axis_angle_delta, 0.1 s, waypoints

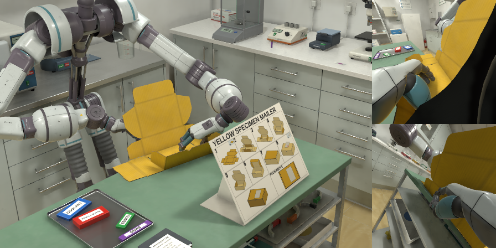R 451 -37 884, 34 30 -89, 67 59 45, 0, tips 45 96 117, 41 136 150, 7 50 80. L 640 65 906, -47 5 -88, 24 97 -7, 82, tips 24 -8 154, 30 -110 155, 7 -110 154. Base. Camera 1962 -1328 1905, -63 65 -42, 72 69 -2

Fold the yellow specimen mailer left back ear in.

right position: -1.9 -7.0 -0.6; rotation: 0.02 0.06 1.00 5.4; thumb: 0.0 0.0 0.0; index: 0.0 0.0 0.0; middle: 0.0 0.0 0.0
left position: -0.2 0.1 -0.7; rotation: -0.06 -0.93 0.37 0.4; gripper: 8.3; thumb: -0.2 0.1 0.0; index: 0.0 0.0 0.0; middle: -0.1 0.1 0.1
base: 0.0 0.0 0.0
